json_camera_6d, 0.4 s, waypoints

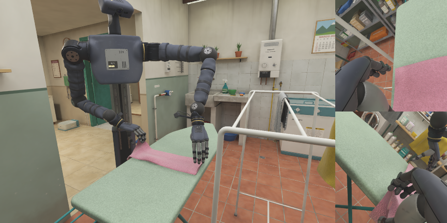R -171 174 1018, 32 93 17, 93 -28 -23, 51, tips 15 14 124, 21 80 125, 4 81 125, -12 80 122, -28 82 109. L 130 201 812, 2 98 22, 8 -22 97, 96, tips 15 12 123, 21 -104 125, 4 -106 126, -13 -107 122, -28 -104 103. Camera 1323, -3 -97 -23
{"right": {"position": [-0.171, 0.174, 1.018], "rotation": [0.163, -0.227, 0.960, 0.933, -0.281, -0.225], "gripper": 0.051, "thumb": [0.015, 0.014, 0.124], "index": [0.021, 0.080, 0.125], "middle": [0.004, 0.081, 0.125], "ring": [-0.012, 0.080, 0.122], "little": [-0.028, 0.082, 0.109]}, "left": {"position": [0.130, 0.201, 0.812], "rotation": [-0.997, 0.007, 0.080, 0.076, -0.222, 0.972], "gripper": 0.096, "thumb": [0.015, 0.012, 0.123], "index": [0.021, -0.104, 0.125], "middle": [0.004, -0.106, 0.126], "ring": [-0.013, -0.107, 0.122], "little": [-0.028, -0.104, 0.103]}}

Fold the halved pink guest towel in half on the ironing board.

{"right": {"position": [-0.199, 0.148, 0.976], "rotation": [0.065, -0.224, 0.972, 0.938, -0.319, -0.136], "gripper": 0.049, "thumb": [0.015, 0.014, 0.124], "index": [0.020, 0.079, 0.125], "middle": [0.004, 0.079, 0.125], "ring": [-0.012, 0.080, 0.122], "little": [-0.029, 0.081, 0.110]}, "left": {"position": [0.122, 0.181, 0.814], "rotation": [-0.997, 0.012, 0.081, 0.078, -0.164, 0.983], "gripper": 0.096, "thumb": [0.015, 0.012, 0.124], "index": [0.021, -0.106, 0.124], "middle": [0.004, -0.106, 0.125], "ring": [-0.013, -0.107, 0.121], "little": [-0.029, -0.104, 0.102]}}
